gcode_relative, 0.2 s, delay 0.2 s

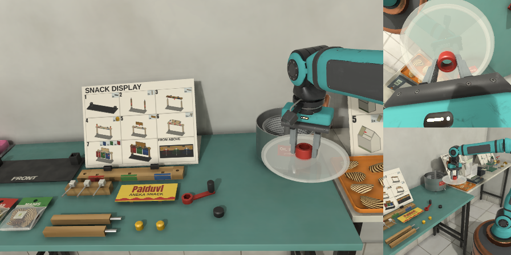R 519 -46 177, 0 0 -100, 75 66 0, 41. Camera -40 381 641, 85 -21 -48, -30 -95 -11

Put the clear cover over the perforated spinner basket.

G91 G1 X34.6 Y-15.9 Z28.3 A0.0 B0.0 C0.0 S31.3
